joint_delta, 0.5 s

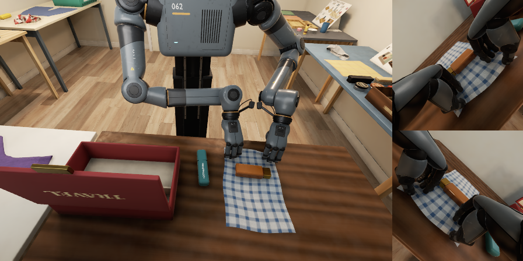R joints 33 9 -84 98 -4 -90 93, 383 137 16, -1 1 -100, 100 1 -1, 23, tips 16 23 124, 25 62 125, 6 62 124, -14 61 121. L joints -22 55 -22 127 23 -44 23, 405 266 17, 1 0 -100, -94 35 -1, 16, tips 16 -27 124, 25 -59 125, 6 -60 125, -14 -60 121. Torso joints 755. Base. Camera 852 -60 582, -72 7 -69, 7 100 3

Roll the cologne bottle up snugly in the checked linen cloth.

R505498503481502514498482t501511499i500491500m500492500r500490500 L521491488483502496498484t500488499i499511499m500510500r501511500 B500500500
